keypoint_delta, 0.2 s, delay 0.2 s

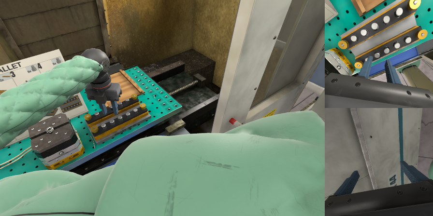R 513 843 405, -47 58 67, 36 81 -45, 110. L -221 509 519, 0 100 0, 99 0 -12, 34. Base. Camera 1568, -3 70 72, 100 4 0

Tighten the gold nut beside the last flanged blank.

R500500500500500500500500500 L462512476488500541513500458 B500500500
